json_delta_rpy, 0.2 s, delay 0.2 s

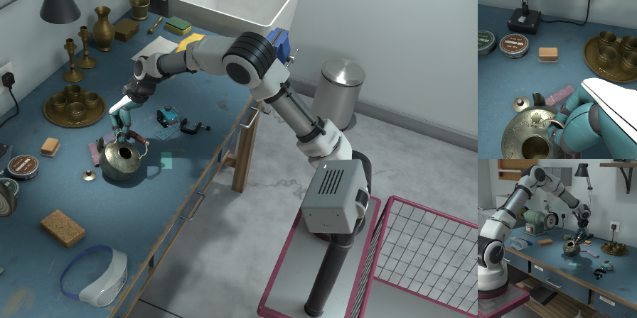R 935 -71 111, -30 42 -86, 90 -17 -40, 0, tips 16 45 122, 21 51 126, 7 47 124, -12 50 120. Camera 286 998 1242, 19 -70 -69, -92 -36 12

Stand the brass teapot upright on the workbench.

{"arm": {"position": {"x": -0.2, "y": 12.7, "z": 1.1}, "rotation": {"roll": -7.6, "pitch": 2.2, "yaw": 1.1}, "ring": {"ring_x": 0.0, "ring_y": -1.5, "ring_z": -1.0}}}
